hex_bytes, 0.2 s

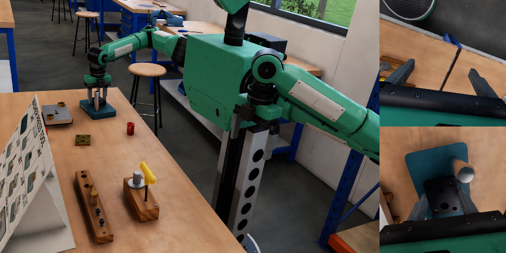R -358 657 1552, -1 100 0, 81 1 58, 58. L 205 420 809, 0 100 0, 58 0 -81, 110. Base. Camera 1592, 5 43 90, 99 -11 0

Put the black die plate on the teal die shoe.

7FF7FC88480080080090D8007FB7FE800800800000800800800
